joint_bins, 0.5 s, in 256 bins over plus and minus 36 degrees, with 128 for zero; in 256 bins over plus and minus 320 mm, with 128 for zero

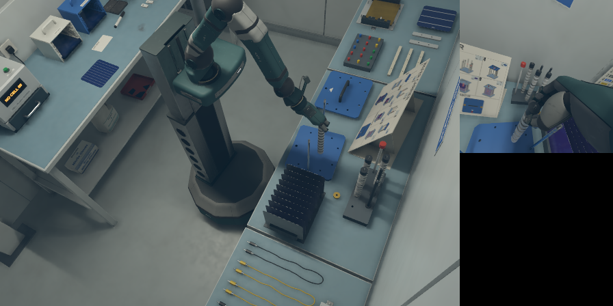R joints -4 27 128 -17 31, 567 68 289, 13 32 -94, 94 -34 1, 18, tips 15 29 125, 25 61 126, 6 62 125. Torso joints 814. Base. Camera 945 -739 1564, -41 34 -85, 80 57 -16

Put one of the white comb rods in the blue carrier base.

91 111 164 109 129 9 128 128 128 128 128 128 128 128 128 128 128 128 128
